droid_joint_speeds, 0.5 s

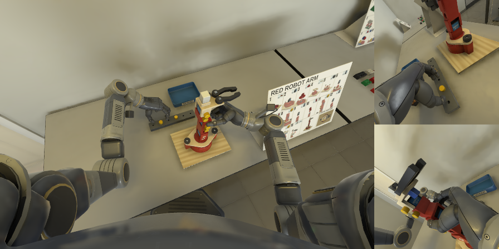R joints 78 17 -79 85 108 -77 -3, 400 -53 960, -40 92 1, 91 40 4, 42, tips 17 14 125, 24 72 125, 6 71 125, -10 43 56, -22 42 51. L joints 13 26 -5 68 43 -93 -74, 488 148 785, -11 -10 -99, -33 94 -6, 52, tips 15 -13 124, 24 -80 126, 7 -81 125, -10 -40 66, -21 -39 59. Torso joints 597. Base. Head 2 61. Camera 98 2 1440, 48 2 -88, 3 -100 0

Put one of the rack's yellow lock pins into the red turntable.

[0.00, 0.00, 0.00, 0.00, 0.00, 0.00, 0.00, 0.71, -0.004, 0.000, 0.000, 0.000, 0.000, 0.000, 0.000, 0.000, 0.000, 0.000, 0.000, 0.000, 0.000, 0.000, 0.000, 0.00, 0.00, 0.00, -0.01, 0.00, 0.01, 0.00, 0.46, 0.000, 0.000, 0.000, 0.000, 0.000, 0.000, 0.000, 0.000, 0.000, 0.000, 0.000, 0.000, 0.000, 0.000, 0.000, 0.000, 0.000, 0.000, 0.000, 0.00, 0.00]
